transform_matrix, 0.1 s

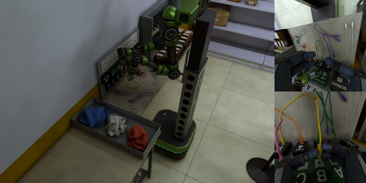R 525 170 187, 11 16 -98, -12 98 15, 3, tips 0 -11 127, 12 10 131, -12 9 131. L 299 322 314, 11 -46 -88, 24 87 -43, 22, tips 0 20 129, 12 -19 131, -12 -19 130. Base. Camera -432 1627 1490, 35 -66 -67, -88 -48 1
right matrix: -0.987 -0.119 0.108 0.525 -0.100 0.981 0.165 0.170 -0.126 0.152 -0.980 0.187; gripper: 0.003; thumb: 0.000 -0.011 0.127; index: 0.012 0.010 0.131; middle: -0.012 0.009 0.131
left matrix: -0.964 0.245 0.105 0.299 0.170 0.870 -0.463 0.322 -0.205 -0.429 -0.880 0.314; gripper: 0.022; thumb: 0.000 0.020 0.129; index: 0.012 -0.019 0.131; middle: -0.012 -0.019 0.130
base: 0.000 0.000 0.000

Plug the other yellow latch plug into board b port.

right matrix: -0.987 -0.131 0.089 0.533 -0.115 0.980 0.164 0.169 -0.109 0.152 -0.982 0.188; gripper: 0.000; thumb: 0.000 -0.005 0.125; index: 0.012 0.004 0.127; middle: -0.012 0.002 0.127
left matrix: -0.964 0.245 0.105 0.299 0.170 0.870 -0.464 0.322 -0.205 -0.429 -0.880 0.314
